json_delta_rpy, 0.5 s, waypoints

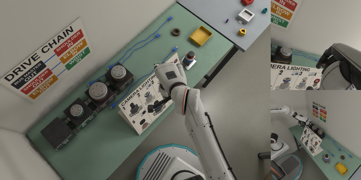R 431 -287 382, 6 -11 -99, 75 -65 11, 39, tips 22 23 172, 22 104 164, 9 62 106, -15 57 94, -31 55 85. Base. Camera 325 50 1245, 20 -27 -94, -82 -57 -1

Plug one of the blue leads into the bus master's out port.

{"arm": {"position": {"x": 32.3, "y": 58.5, "z": -32.9}, "rotation": {"roll": -1.4, "pitch": -3.9, "yaw": -19.4}, "grip": 0.17, "thumb": {"thumb_x": 1.5, "thumb_y": 14.6, "thumb_z": -18.8}, "index": {"index_x": -0.2, "index_y": -5.8, "index_z": -3.1}, "middle": {"middle_x": 0.0, "middle_y": 0.0, "middle_z": -3.0}, "ring": {"ring_x": 0.0, "ring_y": 0.0, "ring_z": -3.0}, "little": {"little_x": 1.0, "little_y": 1.0, "little_z": -3.0}}}
